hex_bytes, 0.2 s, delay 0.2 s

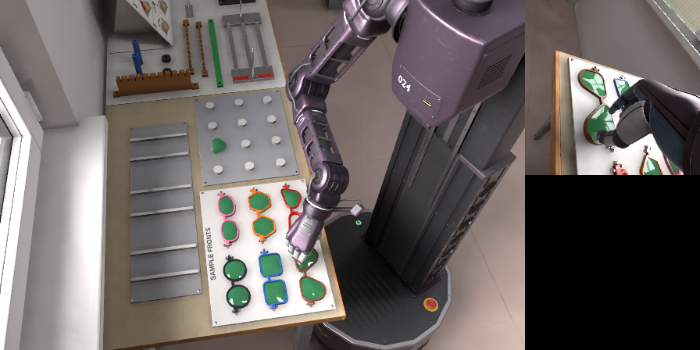R 104 1095 552, -2 100 -2, -54 -3 -84, 19, tips 12 16 104, 13 58 105, 6 36 62, -8 34 55, -18 33 50. Base. Camera 1119, 0 82 58, 100 -1 0

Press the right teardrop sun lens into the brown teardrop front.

800800800800800800E3180181E8008017DA801800800800800800800800800800800800800
